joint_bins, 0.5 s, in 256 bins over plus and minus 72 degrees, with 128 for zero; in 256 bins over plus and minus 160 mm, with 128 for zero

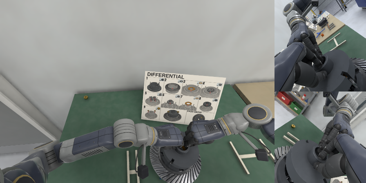R joints 87 73 -103 109 126 -73 -88, 300 -188 197, -3 33 -95, -17 93 33, 0, tips 16 38 124, 16 53 125, 6 45 63, -10 42 56, -22 42 51. L joints 33 36 -94 118 41 -48 -4, 292 -139 196, 9 -40 -91, -15 90 -41, 0, tips 16 -37 124, 16 -53 125, 7 -45 63, -10 -43 56, -22 -42 51. Torso joints 694. Base. Camera 113 2 704, 67 4 -74, 5 -100 0

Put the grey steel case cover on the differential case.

126 125 125 124 126 128 125 0 128 128 127 128 128 128 128 128 128 128 128 128 128 128 128 131 127 123 125 127 132 126 0 128 128 128 128 128 128 128 128 128 128 128 128 128 128 128 129 128 128 128
